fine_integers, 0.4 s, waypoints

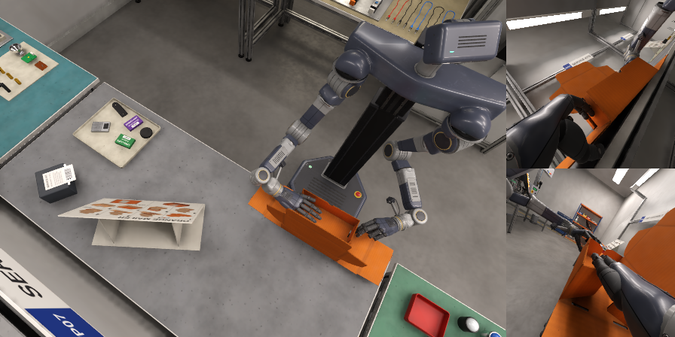R 462 -104 14, -12 47 -87, 8 88 46, 29, tips 53 105 74, 26 144 96, 4 154 102, -17 145 97, -40 122 86. L 435 154 42, 71 -42 -56, -35 49 -80, 54, tips 15 -12 125, 23 -79 125, 6 -82 125, -10 -40 66, -21 -39 59. Base. Camera 925 -118 1183, -39 -19 -90, -55 84 5
46196,-10371,1425,-762,-29113,-7280,2865,5295,10492,7363,2636,14359,9636,444,15354,10164,-1723,14460,9743,-3973,12219,8616,43533,15410,4236,-9134,21865,-9964,5383,1501,-1154,12457,2349,-7909,12512,622,-8166,12512,-970,-4032,6614,-2143,-3900,5947,0,0,0

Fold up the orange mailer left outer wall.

45734,-10271,1408,-1007,-28489,-6984,2934,5087,10380,7589,2682,14344,9688,430,15315,10148,-1717,14473,9728,-3985,12226,8427,43622,14979,4086,-9046,21926,-10008,6017,1505,-1213,12427,2653,-9147,12511,621,-8129,12524,-976,-4062,6626,-2123,-3899,5983,7,5,2
